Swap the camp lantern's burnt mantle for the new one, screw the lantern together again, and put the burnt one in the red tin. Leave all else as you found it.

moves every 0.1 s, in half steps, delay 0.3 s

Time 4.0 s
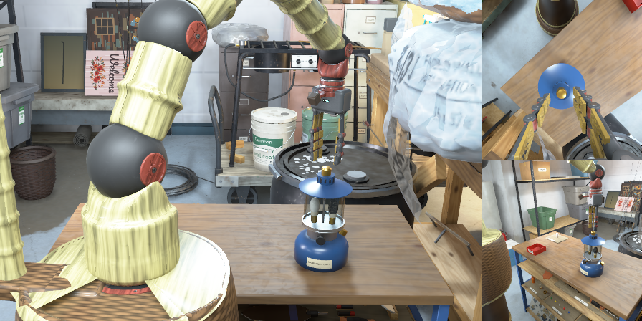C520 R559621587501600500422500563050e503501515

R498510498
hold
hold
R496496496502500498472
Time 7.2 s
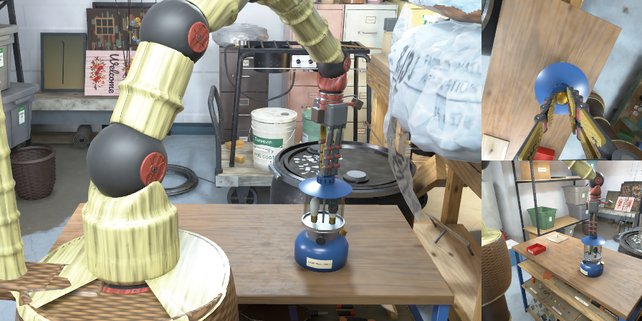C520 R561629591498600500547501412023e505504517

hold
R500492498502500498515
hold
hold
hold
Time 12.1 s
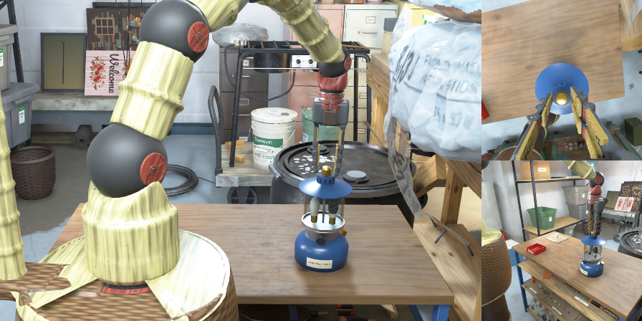C520 R559628591499600499598501482038e505504517

hold
hold
R498496498500496498500
R498498498500472498500
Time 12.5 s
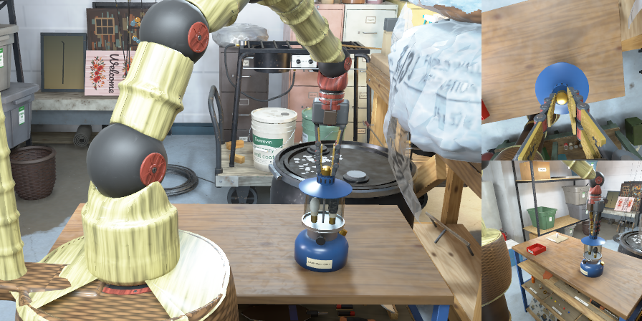C520 R559629591499600499598501482024e505505517

R498498498500442498500
R498498498500416498500
R498496498502402500500
R498496498502394500500
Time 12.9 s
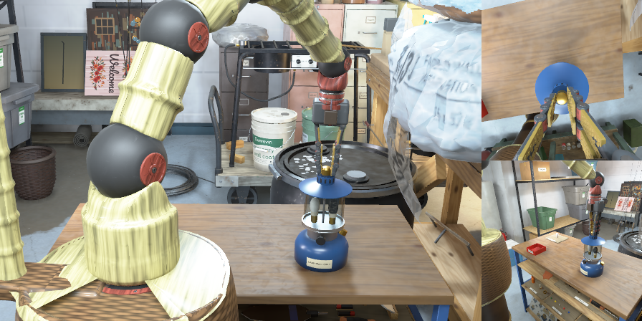C520 R559629591499600498599501489024e505505517

R496496498500392498500
R496496498500392498500
R494496496502392500500
R496496496502392500500
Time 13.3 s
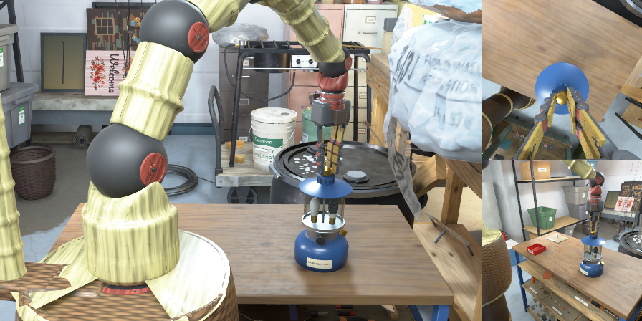C520 R558628590500600498585501553024e505505517

R496496496500392500500
R496496496500392500500
R494496496500392500500
R494496496500392502500
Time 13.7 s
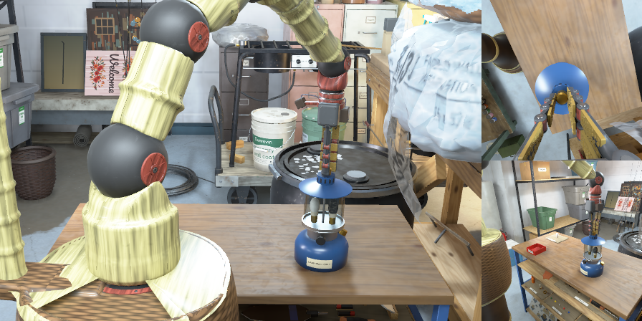C520 R558628589501600499532501595024e504504517

R494496496500392502500
R494496496500392502500
R494496494500392500500
R496496494500392500500
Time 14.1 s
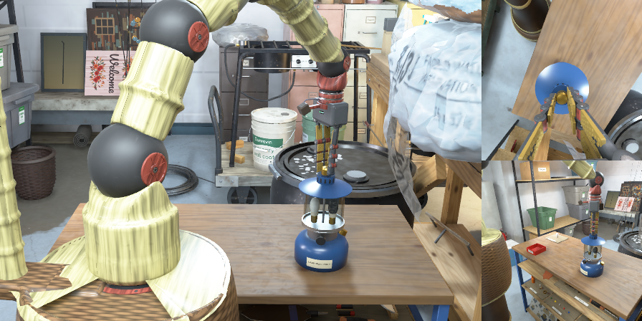C520 R558628588502600500456501590023e504504517

R496496496500392502500
R496496496498392502500
R498496496498392500500
R498496496500392500500
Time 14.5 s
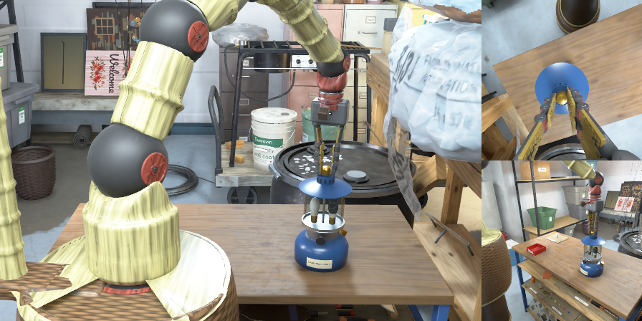C520 R560628587502600502405501533023e504504517

R498496496500392500500
R498496496500392500500
R498494496500392500500
R498494494498392500500
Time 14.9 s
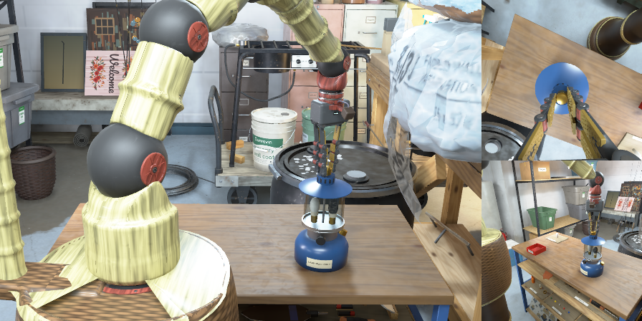C520 R561628588500600502410501456023e504504517

R498496494500392500500
R498494494500392500500
R498494494500394498500
R498494496500408498500
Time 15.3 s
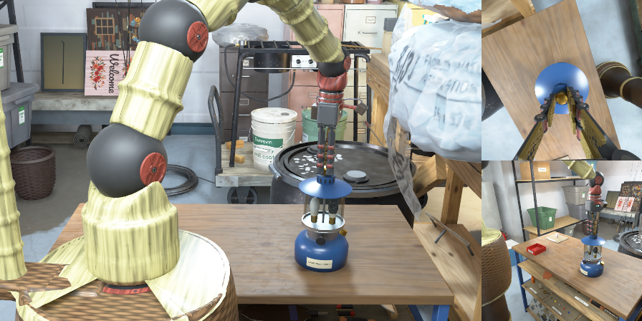C520 R561628589499600501467501406023e504504517

R498494496500426498500
R498494496500456500500
hold
hold
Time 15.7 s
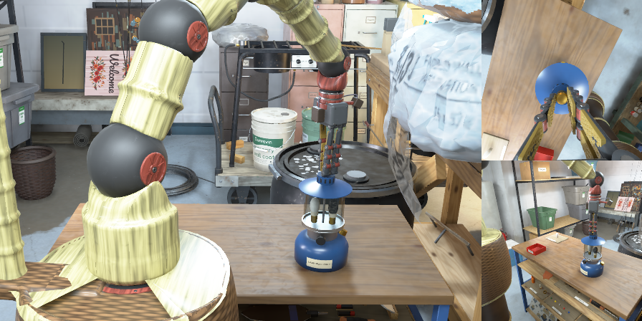C520 R561628591498600500547501412023e504504517

hold
R498494498500500498515
hold
hold
hold
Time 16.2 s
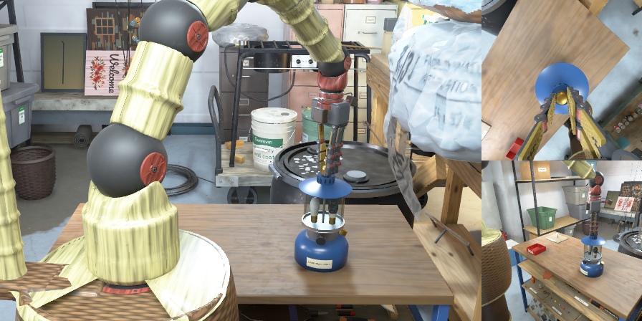C520 R560628591498600500564501423023e504504517

R498496498
hold
R498498498500516500500
R498496496500542500500
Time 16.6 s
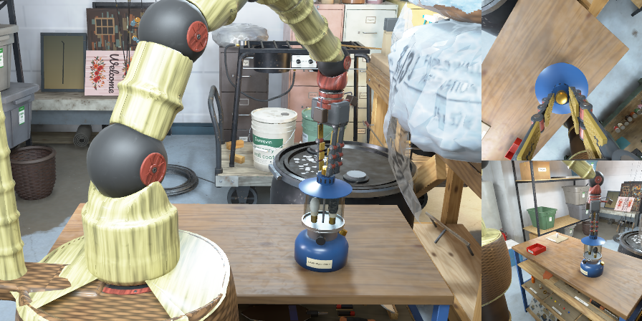C520 R561628591499600500564501423036e504504517

R498496496500570500500
R498496496500592500500
R498498496500604500500
R498498498500608500500
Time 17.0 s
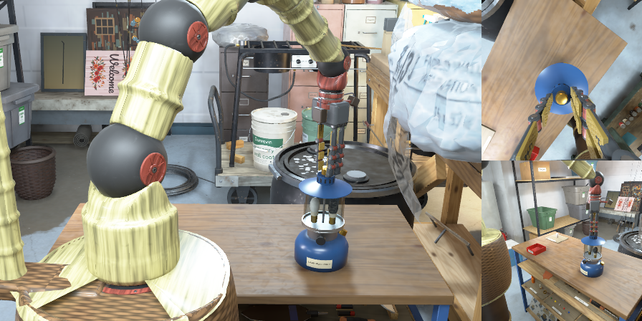C520 R561628591499600500557501418039e504504517

R496498498500608500500
R496496498500608500500
R498496498500608500500
R498496498500608500500
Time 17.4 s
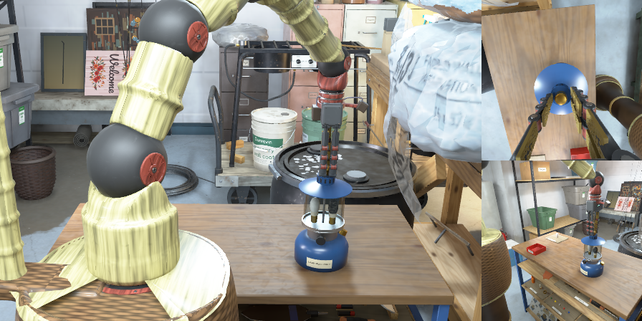C520 R562628589499600501494500400039e504504517

R498498498500608500500
R496496498500608500500
R496496498500608500500
R496496498500608500500
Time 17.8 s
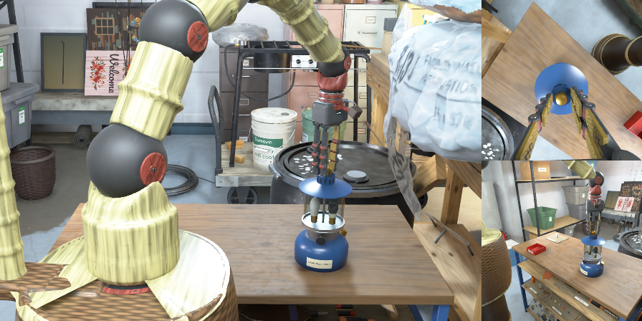C520 R561628588499600501419500441039e505505517

R498496496500608500500
R498496496500608500500
R498496496500608500500
R496496496500608500500
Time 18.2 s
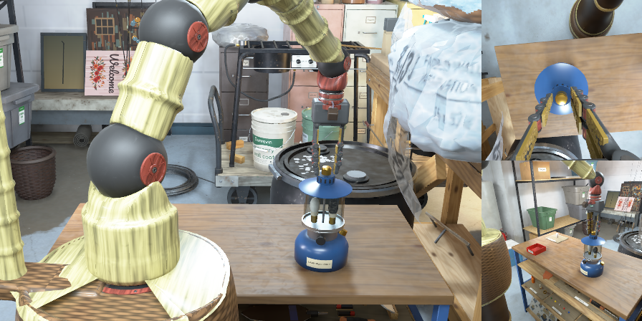C520 R560628587500600501401500515039e504505517

R496496498500608500500
R498496498500606500500
R498496498500606500500
R498496498500608500500
